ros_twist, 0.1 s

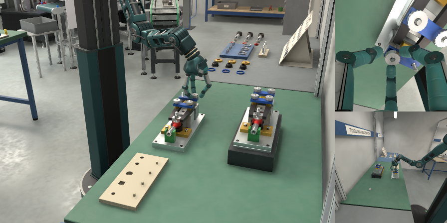R 585 -32 130, 0 0 -100, -92 -40 0, 33, tips 0 -25 152, 21 12 152, -22 13 152. Base. Camera 1481 -1060 699, -65 63 -43, 70 71 -2

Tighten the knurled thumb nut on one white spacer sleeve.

twist: {linear: {x: -0.011, y: 0.006, z: 0.001}, angular: {x: -0.02, y: 0.01, z: 1.94}}
gripper: {position: 0.034}
thumb: {thumb_x: 0.000, thumb_y: 0.000, thumb_z: 0.000}
index: {index_x: 0.000, index_y: 0.000, index_z: 0.000}
middle: {middle_x: 0.000, middle_y: 0.000, middle_z: 0.000}
cmd_vel: {linear: {x: 0.000, y: 0.000}, angular: {z: 0.00}}
